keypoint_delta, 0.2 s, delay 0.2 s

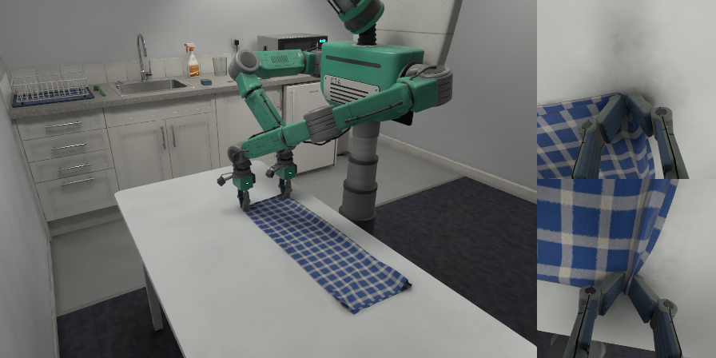R 59 703 1342, 1 100 -4, -50 4 87, 7. L -101 703 1254, 2 100 -4, -50 4 87, 3. Base. Camera 715, -1 43 91, 100 1 0

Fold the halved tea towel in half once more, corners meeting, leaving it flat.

R501479496495501515499499507 L504481494498498504494500512 B500500500
